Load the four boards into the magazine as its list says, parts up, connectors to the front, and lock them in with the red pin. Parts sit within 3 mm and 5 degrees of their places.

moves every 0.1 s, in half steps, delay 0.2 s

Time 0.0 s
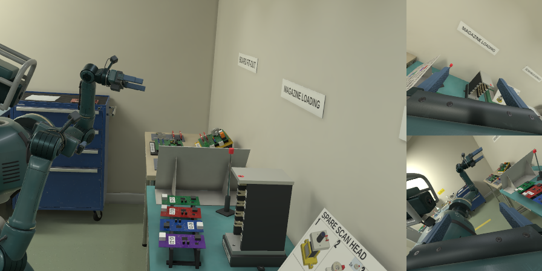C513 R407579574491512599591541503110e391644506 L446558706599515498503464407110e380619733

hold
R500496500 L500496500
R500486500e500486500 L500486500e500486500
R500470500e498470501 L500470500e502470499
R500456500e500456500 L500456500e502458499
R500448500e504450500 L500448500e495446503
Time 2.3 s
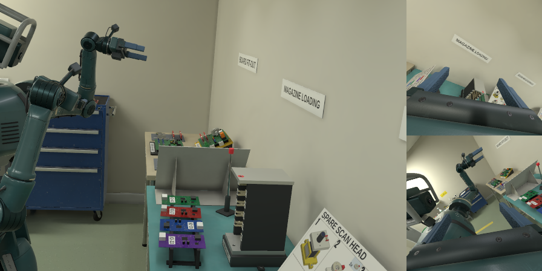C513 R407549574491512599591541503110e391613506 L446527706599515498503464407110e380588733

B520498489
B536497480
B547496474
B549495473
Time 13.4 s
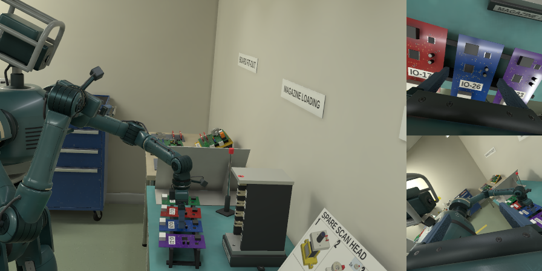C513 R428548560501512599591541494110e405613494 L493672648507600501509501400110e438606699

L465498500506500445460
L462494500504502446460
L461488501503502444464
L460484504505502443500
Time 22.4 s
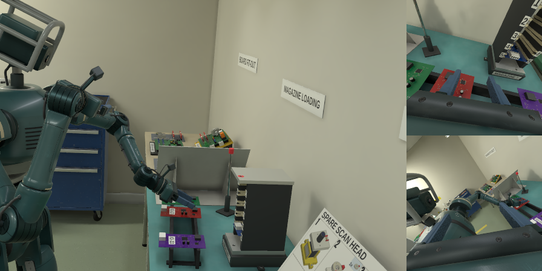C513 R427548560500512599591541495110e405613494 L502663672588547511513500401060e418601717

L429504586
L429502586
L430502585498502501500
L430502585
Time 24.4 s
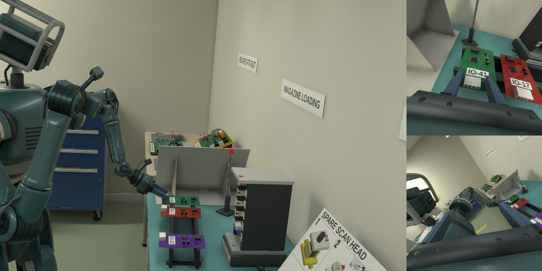C513 R428548560501512599591541494110e405613494 L477674712588547509510500401050e404579727

L497500499500500500472
hold
hold
hold
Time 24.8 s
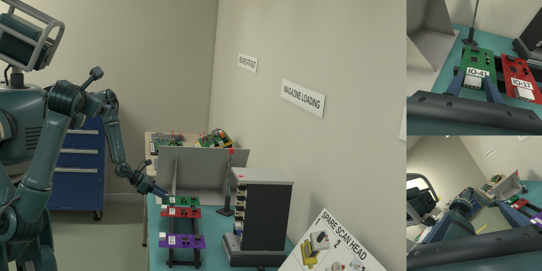C513 R428548560501512599591541494110e405613494 L477674712588547509510500401041e404580727

hold
hold
L500478500
L501458494
L508448471
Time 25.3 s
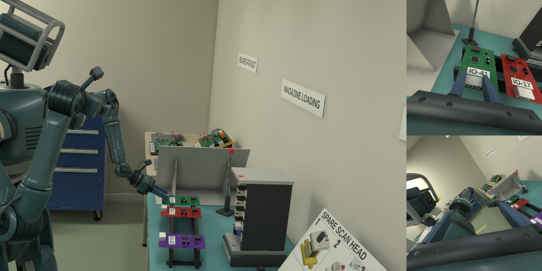C513 R428548560501512599591541494110e405613494 L477674712588547509510500401035e404580727

L516452441
L521466416502498499500
L524480401
L524490394499498498500
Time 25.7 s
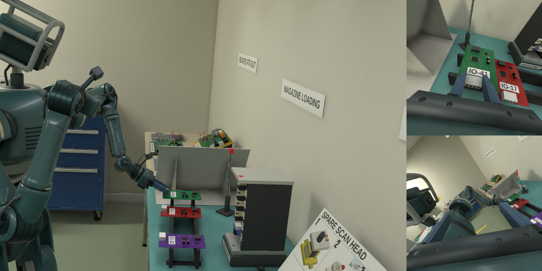C513 R427548560501512599591541494110e405613494 L478665706588548509511500401035e403574727

L524490394
L523492392
L524490394e542570472
L524490394499500498500e546572465
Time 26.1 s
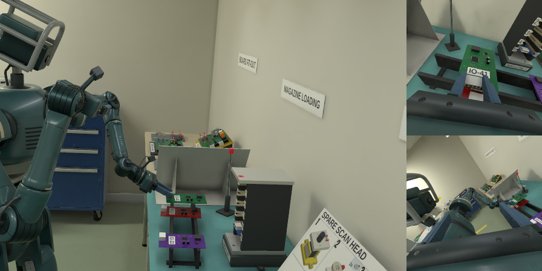C513 R428548560501512599591541494110e405613494 L483662684587547511513500401035e407585725

L524490394
L522492395
L523490397502498499500
L527490394
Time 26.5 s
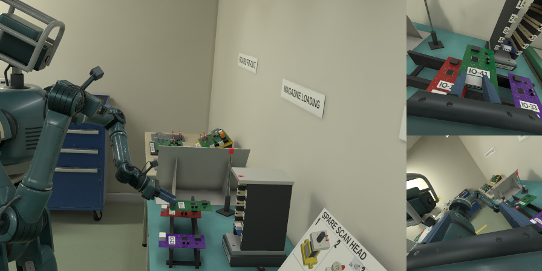C513 R428548560501512599591541494110e405613494 L487660665587547511513499401035e416600718

L530490397
L542492408499500498500
L554492424
L559494454
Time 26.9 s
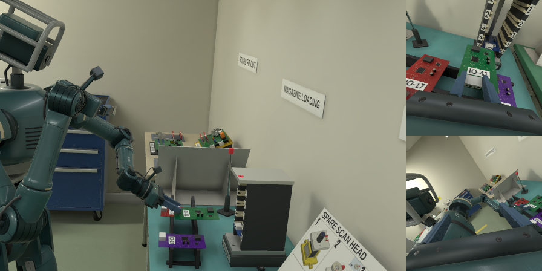C513 R428548560501512599591541494110e405613494 L493659642587547513514500401035e427615703

L551496483
L529498498500500500500
hold
hold
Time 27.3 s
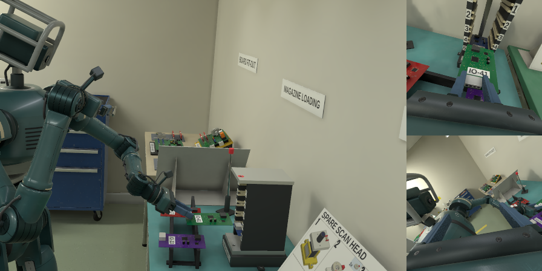C513 R428548560501512599591541494110e405613494 L504657629587547513515500401035e434620692

hold
hold
L514500503
L525498506498500501500
L528496504
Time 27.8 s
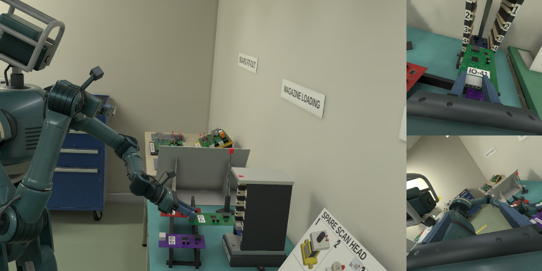C513 R428548560501512599591541494110e405613494 L506657629587547513515500401035e434619692

L524498504
L523500503
L525500503
L538500505
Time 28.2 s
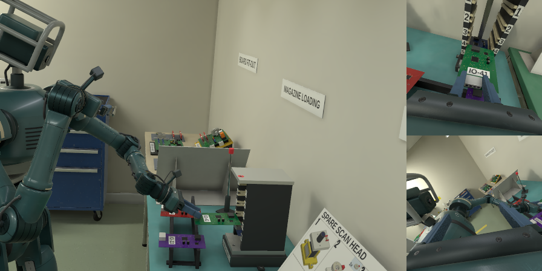C513 R428548560501512599591541494110e405613494 L511657630587548512515499401035e435618692

L555498509
L567498510
L575498511
L575500511
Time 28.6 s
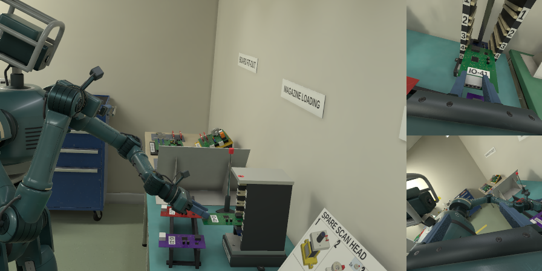C513 R428548560501512599591541494110e405613494 L519657632587548513515499401035e437618690

L577498511
L575498511
L570498511
L552498508
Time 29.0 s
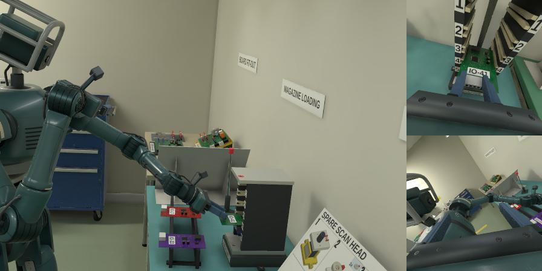C513 R428548560501512599591541494110e405613494 L536657634587548513515499401035e442616684

L534498505
L522498505
L517498504
L511498503502500499500
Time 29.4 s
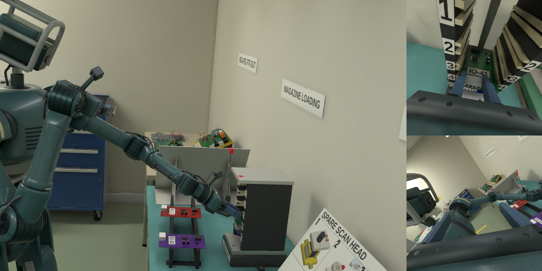C513 R428548560501512599591541494110e405613494 L547657636587548512515499401035e446614679

hold
hold
L506500501501500497510
L504500502501500497509
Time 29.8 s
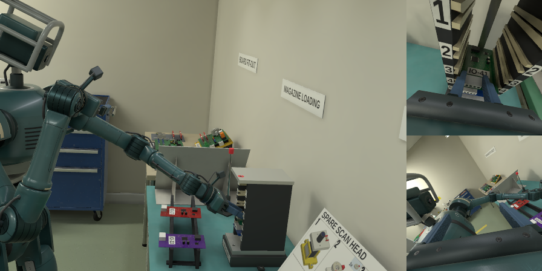C513 R427548560501512599591541494110e405613494 L549657636586549512514499401035e446614677

L502500499500500500500
L497500499
L496498498
L494498499
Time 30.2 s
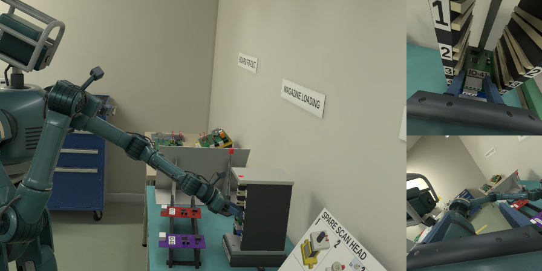C513 R428548560501512599591541494110e405613494 L549657636587548513515499401044e446614677

L479494496
L457490496500500500516
L434488491e484498538
L416490486
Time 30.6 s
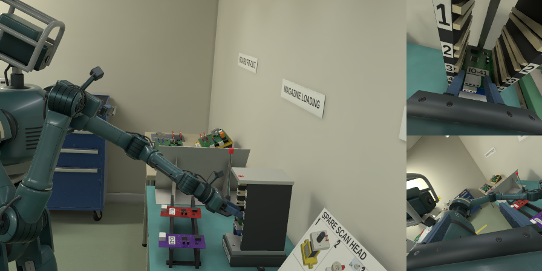C513 R428548560501512599591542494110e405613494 L546656635587548512514499401044e446614679

L406500480
L401508476500502500500
L397516474
L397518474500502500500
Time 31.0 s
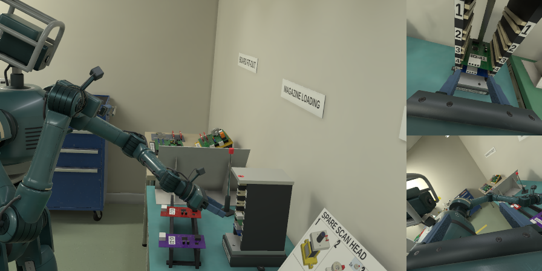C513 R428548560500512599591541495110e405613494 L531654633587548512514499401060e441615687

L397522474500504500500
L397522474
L397520474502502499500
L396520472502502499500
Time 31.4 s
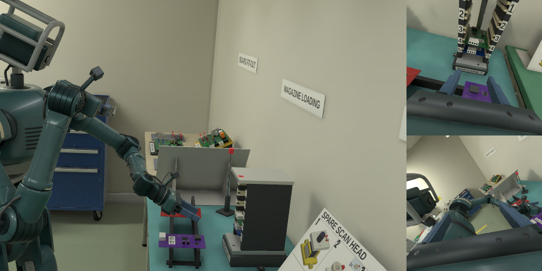C513 R428548560500512599591541495110e405613494 L509657627587548510512499401060e435619691

L402520474500504500500
L407518475
L425514481500502500500
L446510484
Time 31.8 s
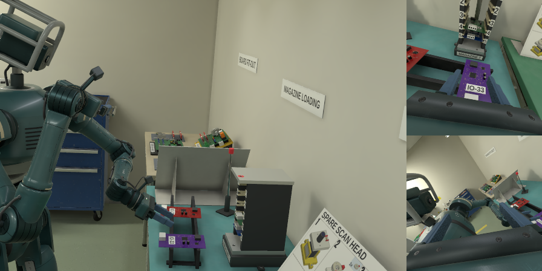C513 R428548560500512599591541495110e405613494 L487662621588547508509500400060e430625690

L471506492e498508492
Le502500496
hold
hold
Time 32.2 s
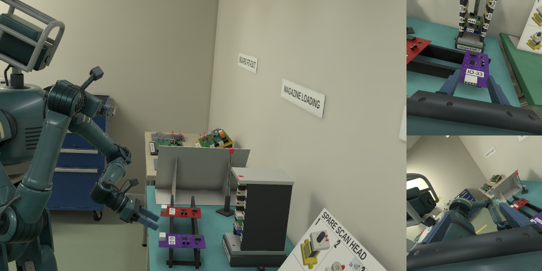C513 R427548560501512599591541494110e405613494 L475664618588547507509500400060e427629688

L513516502500500500490
L525534503
L531542504500498500500
L527538502
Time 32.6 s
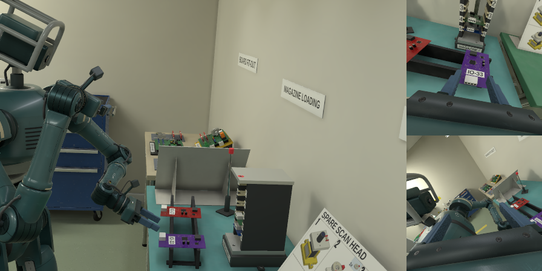C513 R427548560501512599591541494110e405613494 L477666618588547508509500400052e427629688

L520532502
L511526503
L506516501
L502506499500500500500
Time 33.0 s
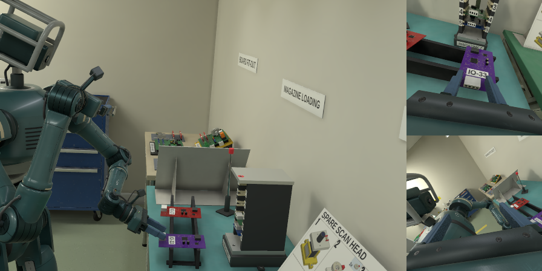C513 R428548560501512599591541494110e405613494 L482674619588547509510500400050e427630687

hold
L498500501500500500472
hold
hold
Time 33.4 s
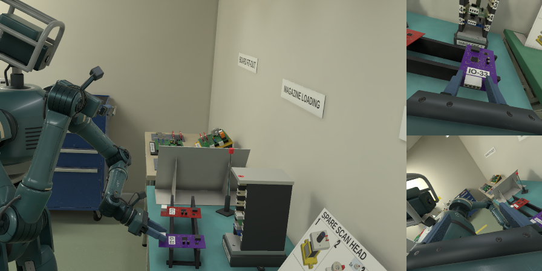C513 R428548560501512599591541494110e405613494 L483675619588547509510500400050e427630686

hold
hold
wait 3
L500480500
L503458501
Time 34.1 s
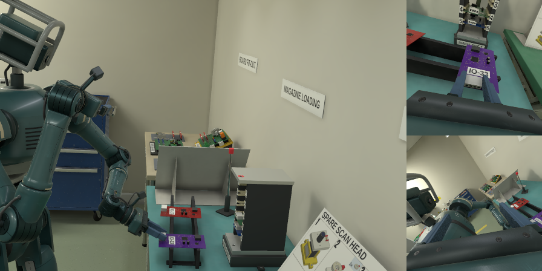C513 R428548560501512599591541494110e405613494 L482675619588547509510500400035e427630687

L508434505
L513420510500498500500
L522412517500496500500
L531410523501494497500
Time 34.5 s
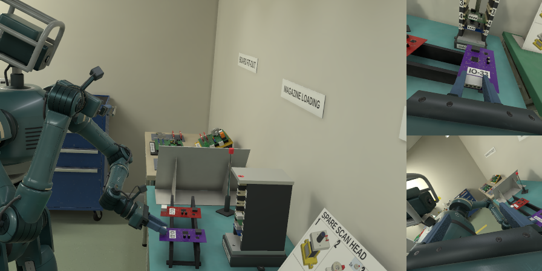C513 R428548560501512599591541494110e405613494 L483667620588547508510500400035e428628688

L540410527501494497500
L550416528
L562432525500496500500
L572452522
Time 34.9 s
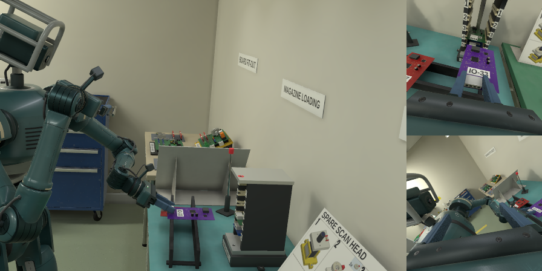C513 R428548560501512599591541494110e405613494 L489649624587547511513500401035e433621692

L566474516
L551488511
L526496505
hold
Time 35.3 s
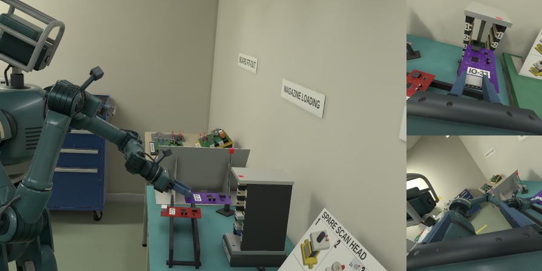C513 R428548560501512599591541494110e405613494 L501638628587547513515500401035e436614694

hold
hold
hold
hold
L513502502
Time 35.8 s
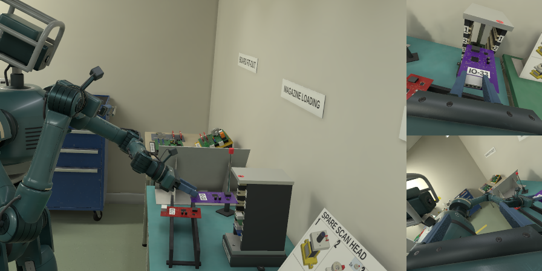C513 R428548560501512599591541494110e405613494 L506637629587547513515500401035e437614694

L525502503e508492498
L528500504
L525498503
L523500503
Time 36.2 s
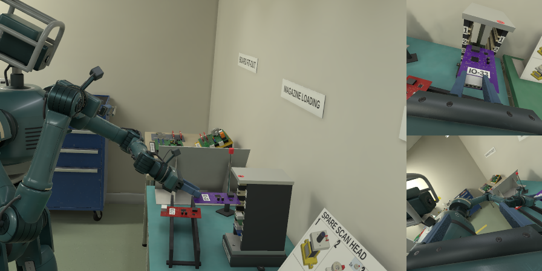C513 R428548560501512599591541494110e405613494 L510638630587547513515500401035e438613694

L525500503
L539500506
L554500507500500500500
L566500509
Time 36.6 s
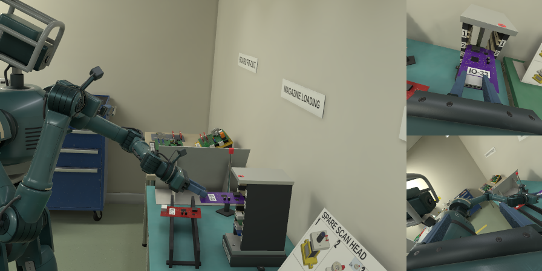C513 R427548560501512599591541494110e405613494 L515638631587547513515500401035e439612693

L575500511
L577500511
L576500512
L573500512
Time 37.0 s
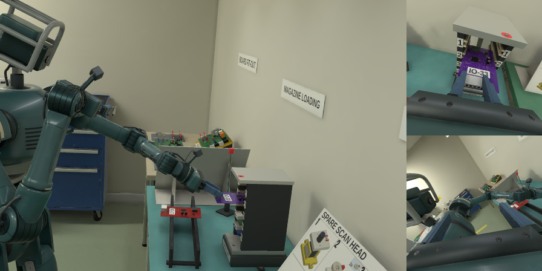C513 R427548560501512599591541494110e405613494 L530638633587547513515500401035e442611690

L570500511
L552500508
L534498505
L524498504
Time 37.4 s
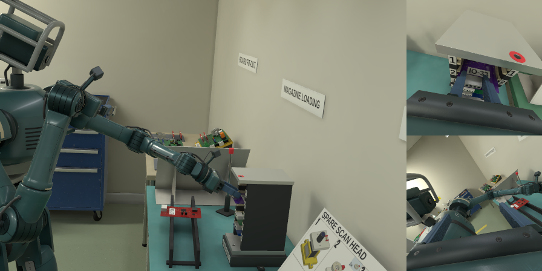C513 R428548560501512599591541494110e405613494 L543638635587547513515499401035e446609684

L518498503
L510500501
hold
L507500503501500497500
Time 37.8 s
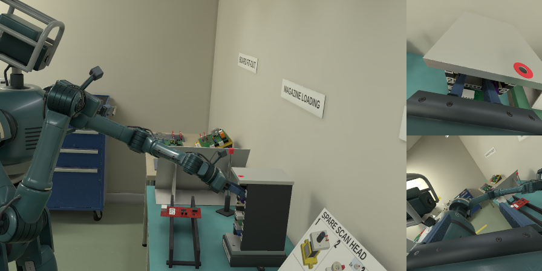C513 R427548560501512599591541494110e405613494 L549638636587548513515500401035e448608681

hold
hold
L506500501501500497510
L504500500501500497509
L503498501
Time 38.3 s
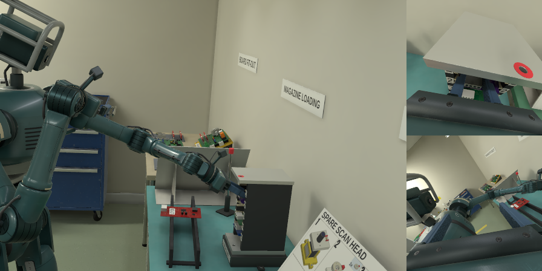C513 R427548560501512599591541494110e405613494 L549638636587548513515500401035e448608681

hold
hold
L496498500
L476494496500500500500
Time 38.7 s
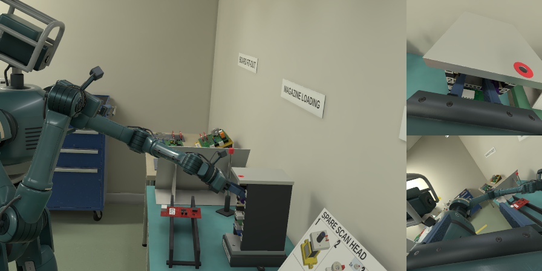C513 R428548560501512599591541494110e405613494 L549637636587547513515500401039e448608681

L456490494500500500516
L434490496
L418492504
L411508524501500497500
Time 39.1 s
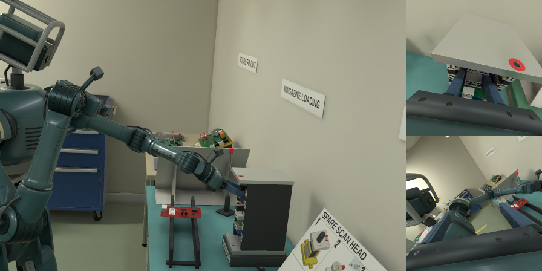C513 R428548560501512599591541494110e405613494 L544636635587547513515500401045e446609684

L414524543500502496500
L417536556500504493500
L419538559500504493500
L422540560500504493500
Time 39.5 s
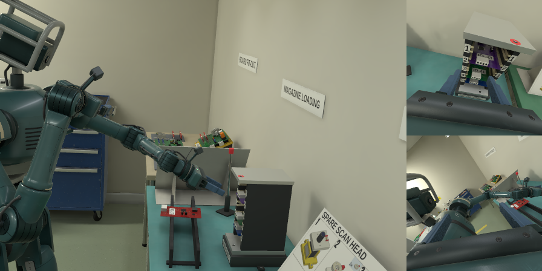C513 R428548560500512599591541495110e405613494 L527637639589545512514500401060e438609696

L422540560500502493500
L422542560500502493500
L420540561501504494500
L421540563501504494500
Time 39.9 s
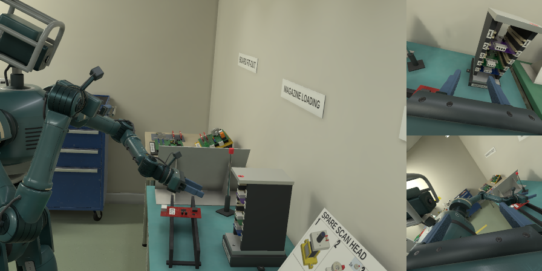C513 R428548560500512599591541495110e405613494 L512644650591540510511499401060e425606711

L422538560500502493500
L422538560500502493500
L422540560500504493500
L425538558500504493500
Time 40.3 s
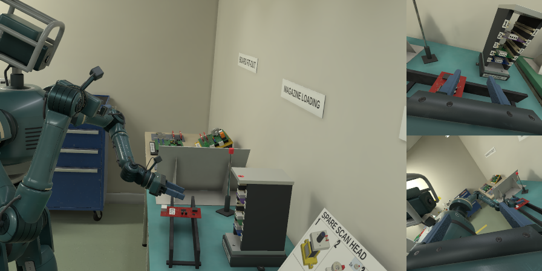C513 R427548560500512599591541494110e405613494 L493653665594534508508499400060e413599720

L427536557501502494500
L441528546501502494500
L459520532
L478512518501500497500
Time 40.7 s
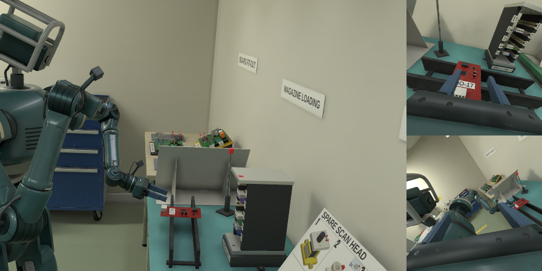C513 R428548560501512599591541494110e405613494 L478660675595530505506499400060e407592724

L493504507
hold
hold
L514514501500500500490
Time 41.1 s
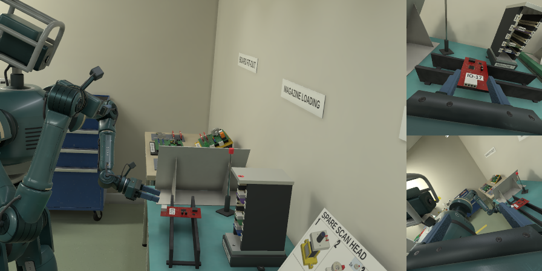C513 R428548560501512599591541494110e405613494 L471664681596527504505500400060e405591725

L528530499
L533536501500498500500
L529536501
L520532502e513526487
